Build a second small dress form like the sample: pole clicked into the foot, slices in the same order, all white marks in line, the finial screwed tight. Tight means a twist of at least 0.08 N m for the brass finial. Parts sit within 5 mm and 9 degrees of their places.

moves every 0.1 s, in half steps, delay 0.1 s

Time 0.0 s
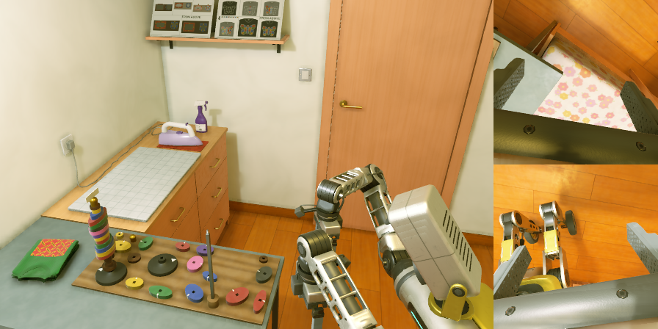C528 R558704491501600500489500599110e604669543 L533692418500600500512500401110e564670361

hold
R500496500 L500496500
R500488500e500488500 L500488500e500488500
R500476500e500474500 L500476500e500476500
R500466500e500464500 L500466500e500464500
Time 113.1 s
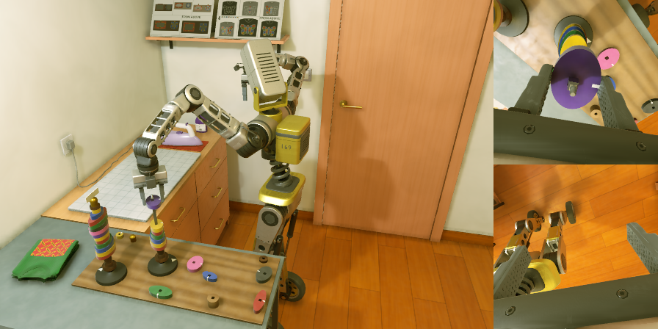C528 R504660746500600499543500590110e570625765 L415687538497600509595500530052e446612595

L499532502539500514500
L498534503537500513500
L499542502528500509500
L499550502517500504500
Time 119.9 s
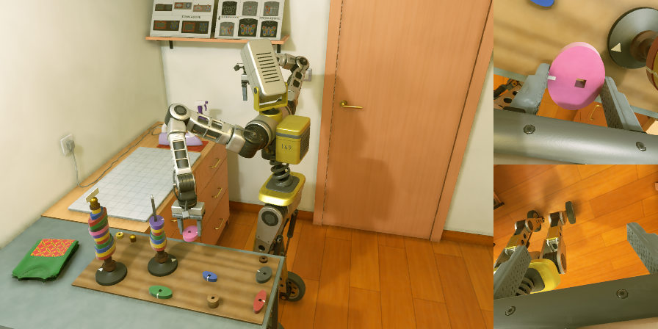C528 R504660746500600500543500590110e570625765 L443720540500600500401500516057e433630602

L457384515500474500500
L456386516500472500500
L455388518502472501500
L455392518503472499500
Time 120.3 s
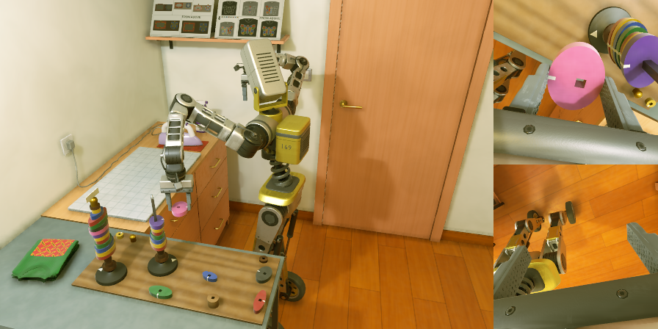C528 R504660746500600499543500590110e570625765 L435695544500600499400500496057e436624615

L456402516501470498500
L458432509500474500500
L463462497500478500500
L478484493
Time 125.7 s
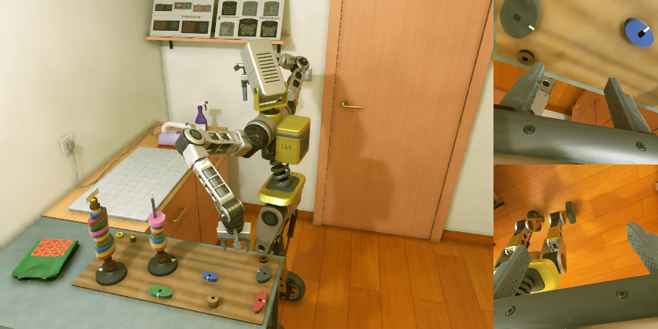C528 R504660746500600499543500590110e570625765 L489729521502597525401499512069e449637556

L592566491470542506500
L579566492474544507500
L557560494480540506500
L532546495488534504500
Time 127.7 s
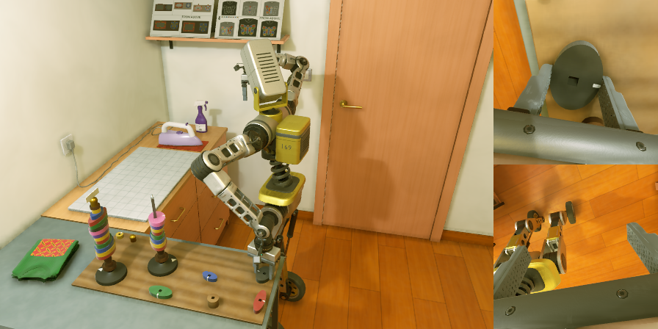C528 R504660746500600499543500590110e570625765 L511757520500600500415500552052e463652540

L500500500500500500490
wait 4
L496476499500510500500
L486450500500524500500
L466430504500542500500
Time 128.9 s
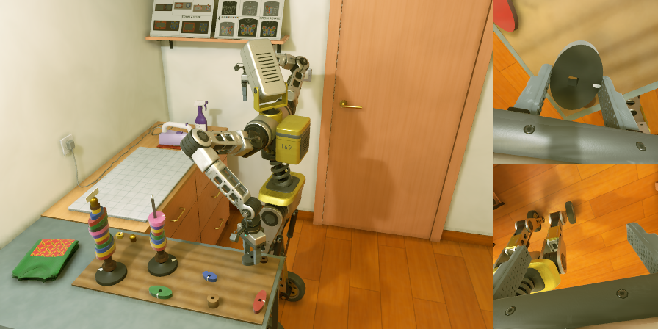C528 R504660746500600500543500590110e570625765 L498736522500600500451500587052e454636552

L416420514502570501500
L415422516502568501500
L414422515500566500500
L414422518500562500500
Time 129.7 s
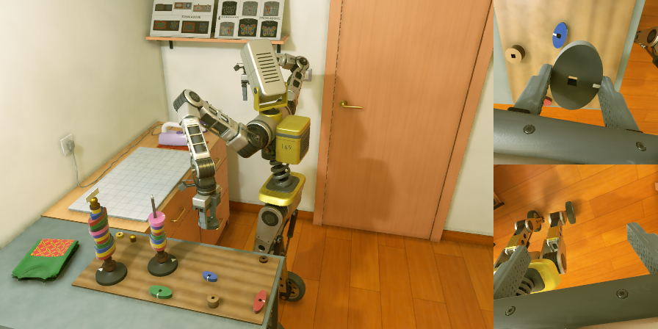C528 R504660746500600500543500590110e570625765 L461701529500600500547500588052e445614590

L416422519502554501500
L415424520502554501500
L415424520500552500500e509488537
L417430520500550500500e507492526
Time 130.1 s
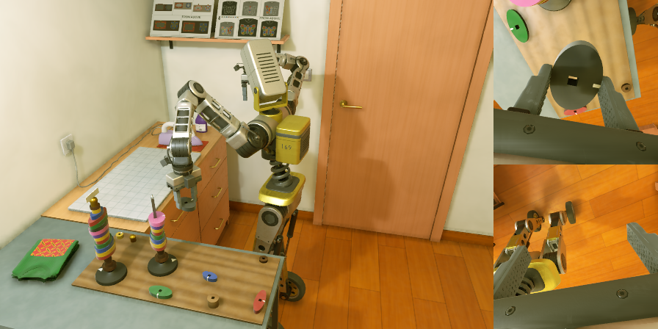C528 R504660746500600499543500590110e570625765 L442684534500600500579500562052e447609602

L421440518500546500500
L433460511502536501500
L451480506502526501500
L473496501502516501500
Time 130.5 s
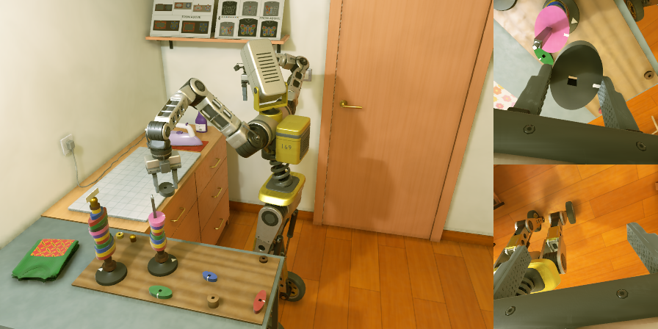C528 R504660746500600499543500590110e570625765 L426673537500600500594500535052e448608606

L490500501
hold
hold
L488500500500500500509
L475502498
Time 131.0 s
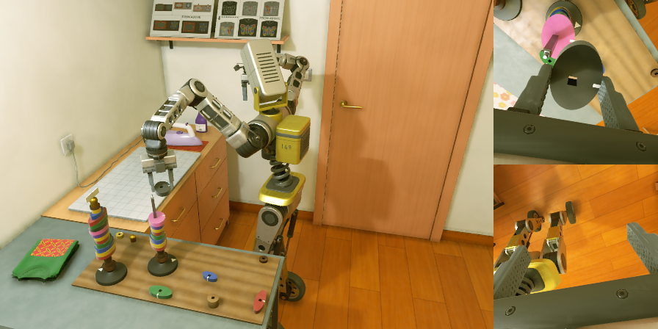C528 R504660746500600499543500590110e570625765 L424673538500600501595500530052e448608605

L466504497
L464506496497498501509
L472506496
L481506500500500500509
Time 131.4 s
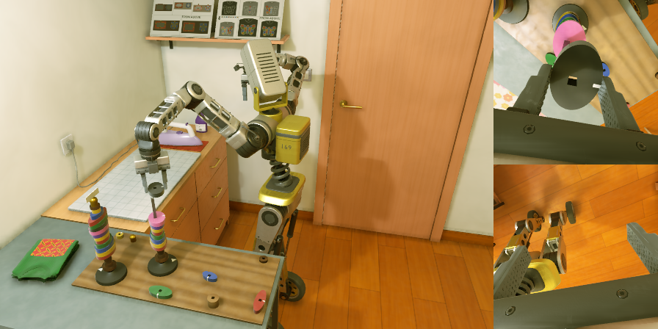C528 R504660746500600499543500590110e570625765 L418673537500600500595500531053e446611603

L491512499
L498520499
L500524500
L500524500
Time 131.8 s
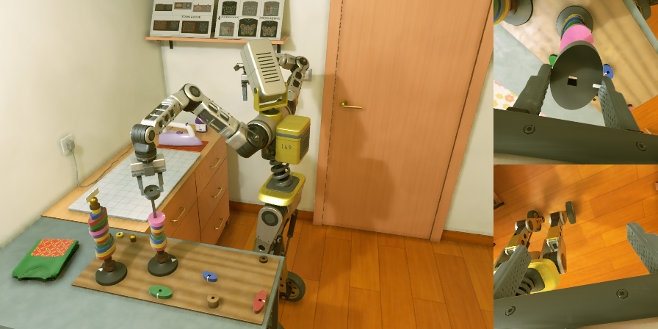C528 R504660746500600499543500590110e570625765 L415676537500600500595500531053e444612602

L500526500
L500530500502500501500
L500536500509500504500
L499540502519500508500
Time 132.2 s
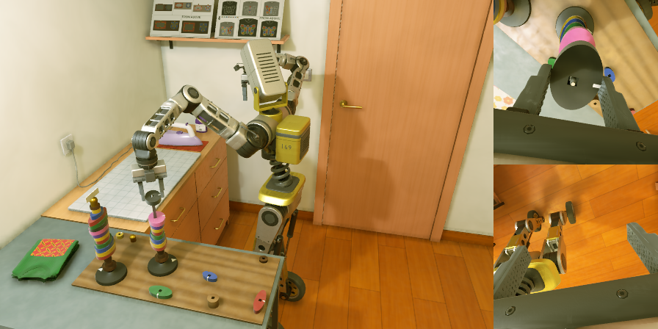C528 R504660746500600499543500590110e570625765 L415682537500600500595500531053e443614602

L499538502529500510500
L500534500536502511509
L500532500537500513509
L499530502537500513500
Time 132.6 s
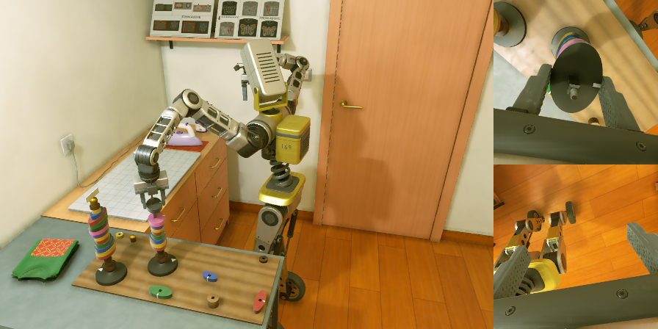C528 R504660746500600499543500590110e570625765 L415690537494598520595500530054e444615590

L499530502531500511500
L499530502525500509500
L500526500509500504500
L500520500498500499500
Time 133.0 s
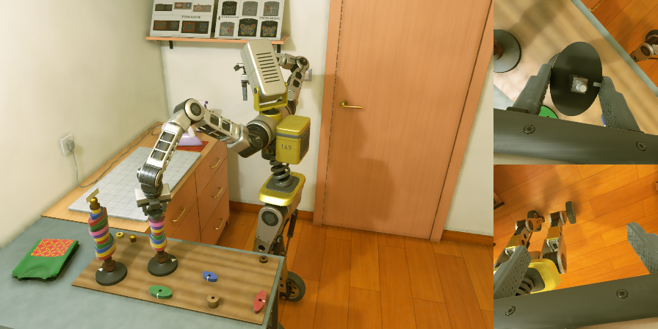C528 R504660746500600499543500590110e570625765 L415697537486589543595500530054e447618575

L500512500495500497500
L500504500497500498514
hold
hold
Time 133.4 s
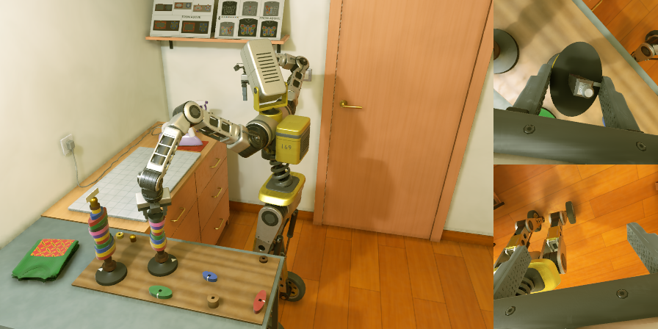C528 R504660746500600499543500590110e570625765 L415699537487590542595500530062e446619575

hold
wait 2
L505486484500494500500
L512478467500486500500
L520506448497474501500
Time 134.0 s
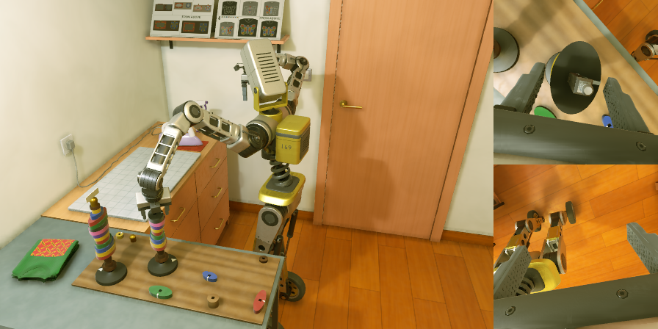C528 R504660746500600499543500590110e570625765 L415698536486590541595500532067e447619575

L523546436496462499492
L518574433497456498500
L511588436497456498500
L509594439497458498500
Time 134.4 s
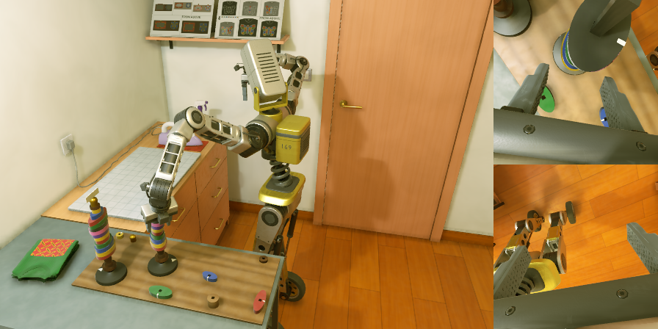C528 R504660746500600499543500590110e570625765 L419706523477591535583500555059e448624567

L509594439497458498500
L506592440497456498500
L504592440497456498500
L501592448497456498500
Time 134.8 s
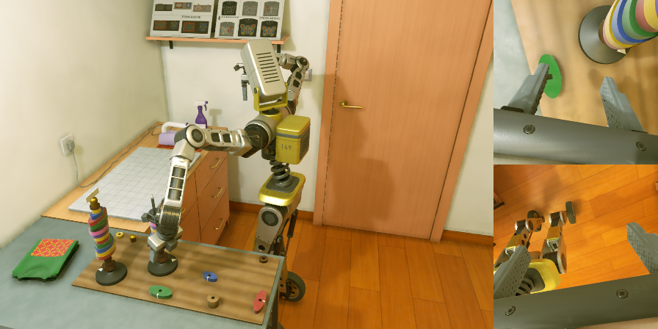C528 R504660746500600499543500590110e570625765 L421726510469592524561499579059e449637557

L498586460498460499500
L493568478498470499500
L490548493497480501500
L493524500
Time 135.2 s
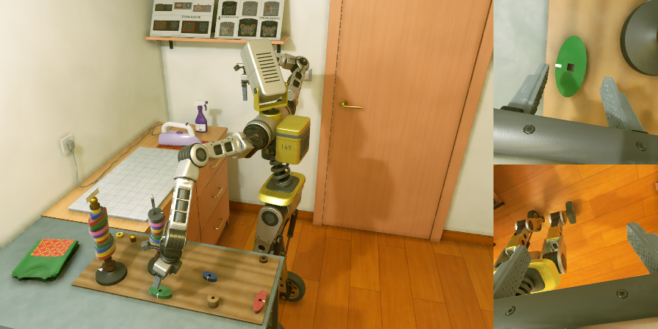C528 R504660746500600499543500590110e570625765 L421744501465593514537499593059e452649549

L497508501500498500500
hold
hold
L500522500
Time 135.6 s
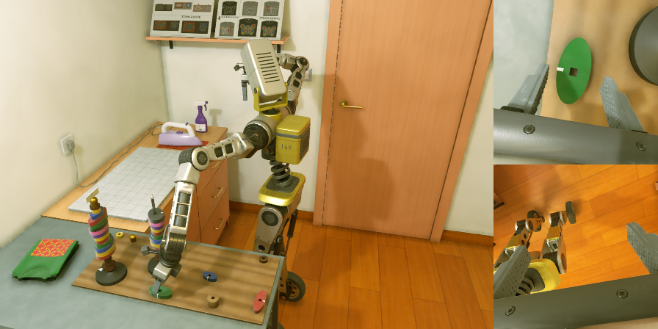C528 R504660746500600499543500590110e570625765 L420748501464593512533500594059e452650548

L498542499
L496546499
L492536502
L493520503
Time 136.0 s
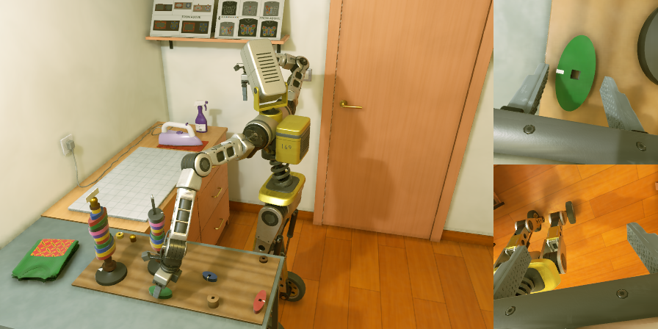C528 R504660746500600499543500590110e570625765 L419755501465593513533500594059e454655546

hold
hold
L500500500500500500460
L500500500500500500460
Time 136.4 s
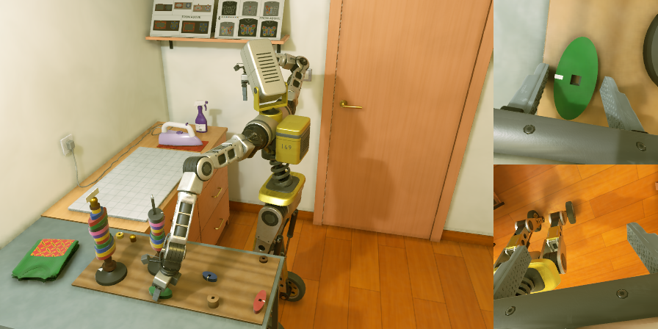C528 R504660746500600499543500590110e570625765 L418757502465593512533500594059e455657545

L500500500500500500460
L500500500500500500490
L500500500500500500490
L500500500500500500490
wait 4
L501474503500496500500
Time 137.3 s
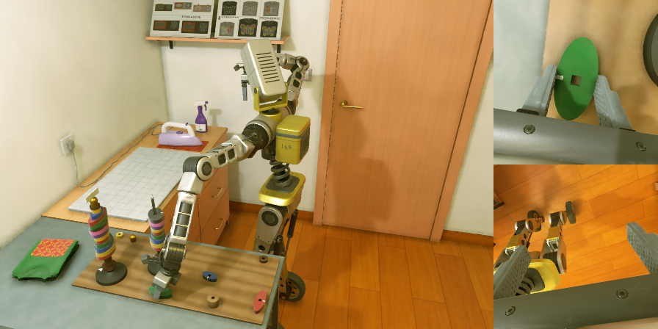C528 R504660746500600499543500590110e570625765 L418757502465593512533500594042e455657545

L504446505500488500500
L512418510500478500500
L526404515500466500500
L536396521500454500500
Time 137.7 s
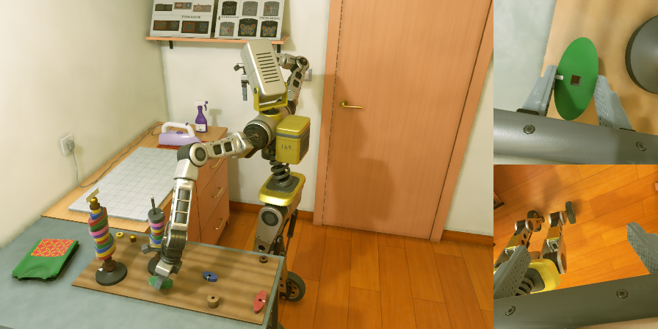C528 R504660746500600499543500590110e570625765 L420744503463593508521500598042e451647550

L545398530501446498500
L550402540501438498500
L550408547500432500500
L547410552500426500500
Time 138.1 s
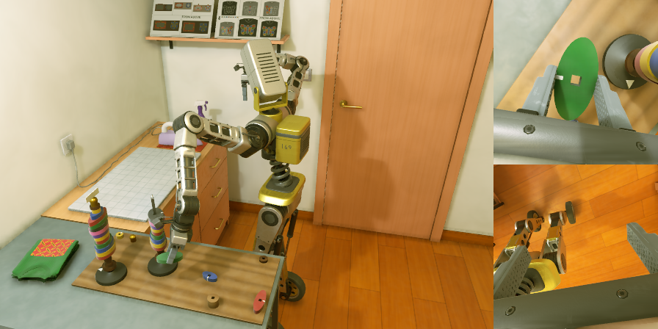C528 R504660746501600500543500590110e570625765 L430722510463592491478501598042e447626567

L542412559503422499500
L534414565503422499500
L523418568501422498500
L508420568502424497500
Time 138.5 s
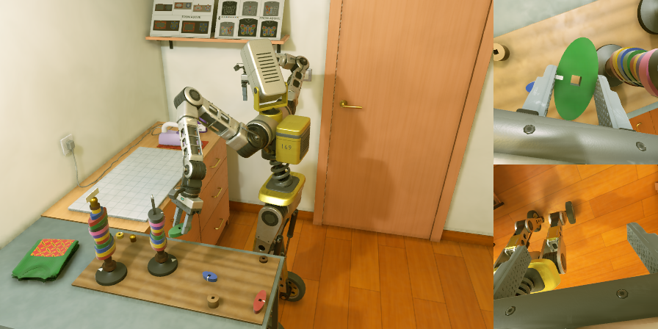C528 R504660746501600500543500590110e570625765 L439702523473592472428500569042e445613594

L496420567502424497500e476552652
L482420567501424498500e469590638
L467422569501424498500e476596609
L451430564504428498500
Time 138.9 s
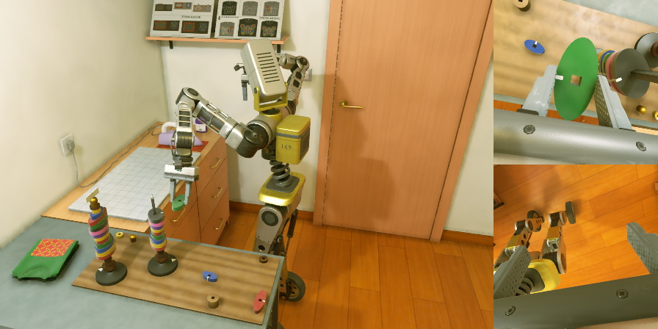C528 R504660746500600500543500590110e570625765 L437684537492592462402499520042e440623627

L441440550501432498500
L444462527501446498500
L452484507501462498500
L473498497501480498500
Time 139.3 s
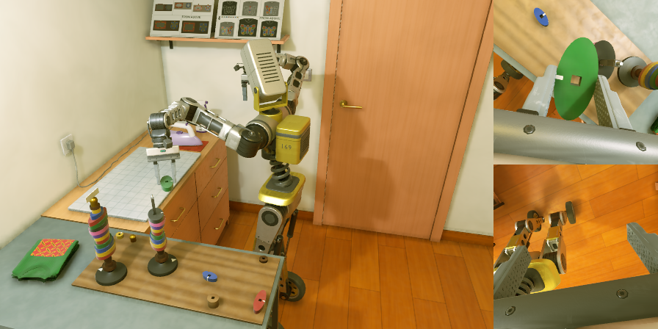C528 R504660746500600499543500590110e570625765 L425672547509593463403499475042e437636636

hold
L500502500500498500500
L500500500
hold
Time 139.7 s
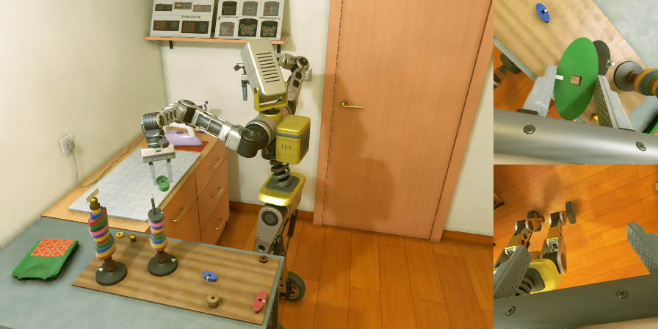C528 R504660746500600499543500590110e570625765 L423672546511593464405500469042e435637634

hold
hold
L487500487500500500509
L475502472
L469506463500500500509
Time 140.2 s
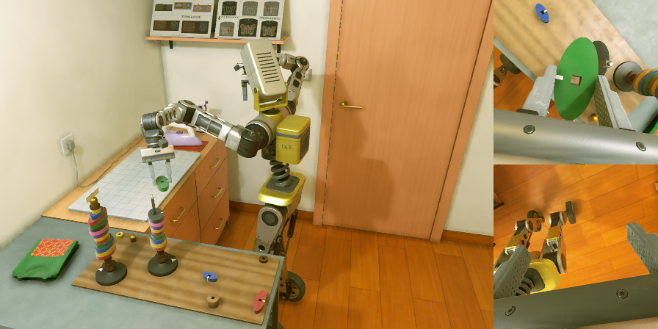C528 R504660746500600499543500590110e570625765 L422672545511593464405500469043e435637632

L469508463
L474506471500500500509
L483506479
L491512489
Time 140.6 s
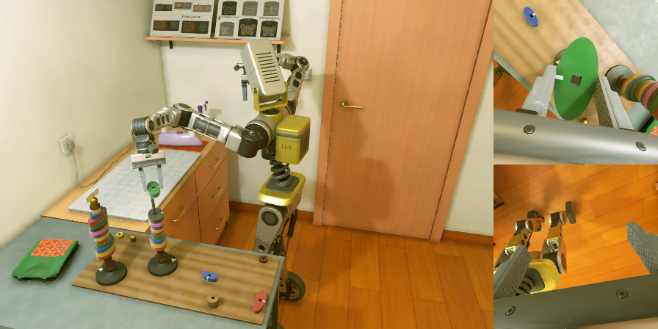C528 R504660746500600499543500590110e570625765 L416673538512593464405500469043e432638624

L497520498
L500524500
L500526500
L500530500
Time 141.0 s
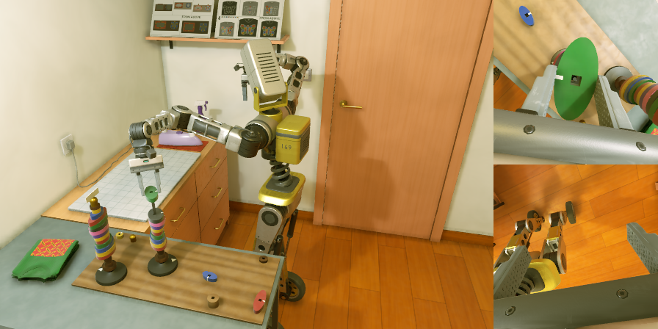C528 R504660746500600499543500590110e570625765 L414677536512593464405500469043e431640623

L500534500
L500542500
L500550500
L500548500
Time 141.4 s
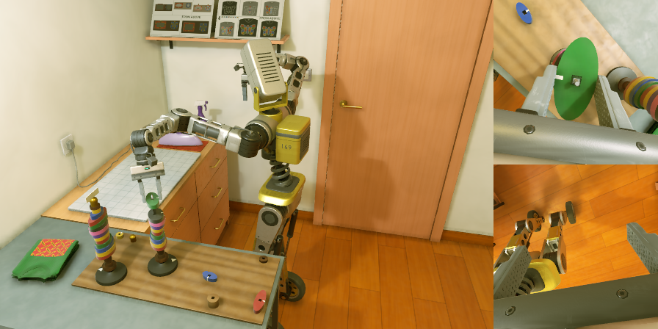C528 R504660746500600499543500590110e570625765 L414685536512593465405500469043e430644624

L500542500
L500530500
L500522500
hold
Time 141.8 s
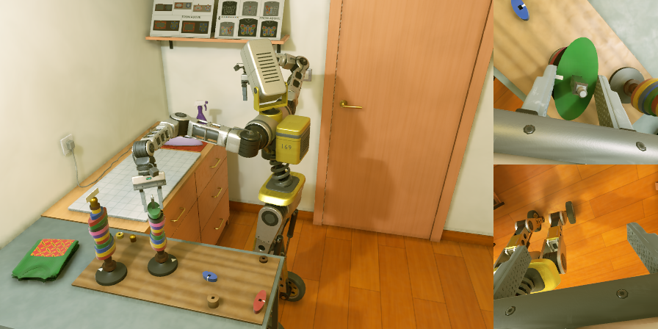C528 R504660746500600499543500590110e570625765 L414694536512593464405500469043e429648625

L500504500500500500514
hold
hold
hold
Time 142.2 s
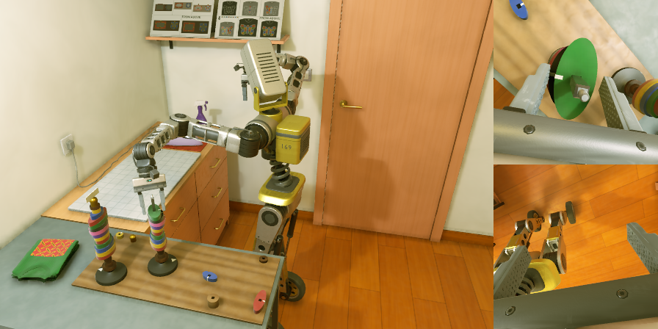C528 R504660746500600499543500590110e570625765 L414696536512593464405500469057e429649625

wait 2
L501476503502502501500
L504456498
L523466465506506502500
L545492432511512502495e497456428
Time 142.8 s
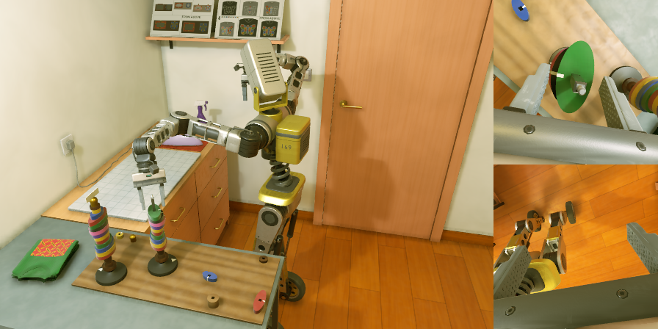C528 R504660746500600499543500590110e570625765 L415690535510593465404500471057e429646624

L557516413512514503500
L562534414512516503500
L566544419511518502500
L569550424509518501500
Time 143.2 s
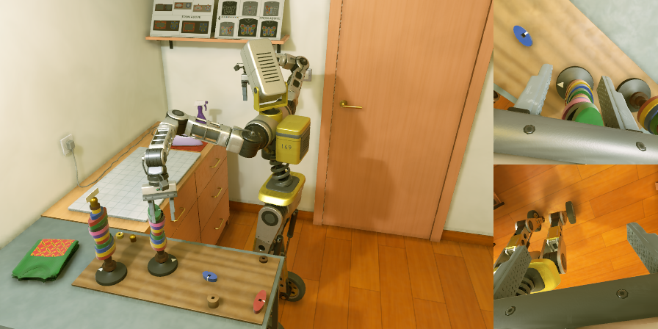C528 R504660746500600499543500590110e570625766 L428694517505596474402500481052e429638606

L573554429509518501500
L576554432509518501500
L578554439509520501500
L581556446509520501500
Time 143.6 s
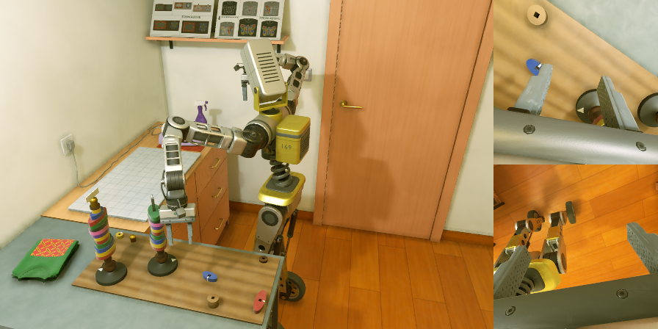C528 R504660746500600499543500590110e570625766 L444706502501598480400500495052e432637585

L585558451509520501500
L587558455509520501500
L590556461508520498500
L593556468508520498500
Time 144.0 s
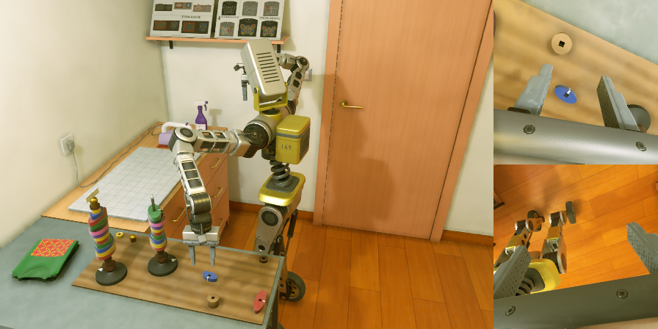C528 R504660746500600499543500590110e570625766 L463719491498599488401500511052e441640564

L596558475508518498500
L597558480508516498500
L598558486507516497500
L597558494506514499500
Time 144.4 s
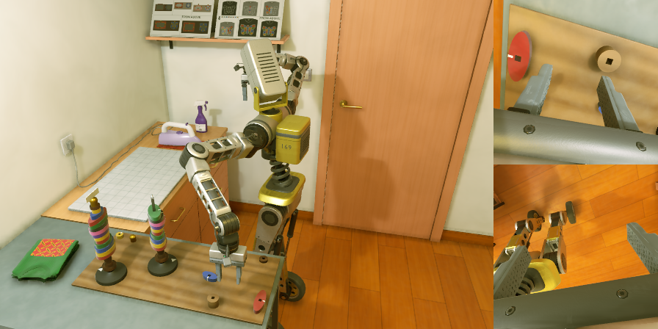C528 R504660746500600499543500590110e570625766 L484732485499600495403500524052e452648549

L591556500506512499500
L582556503506510499500
L559548505504506498500
L537538505
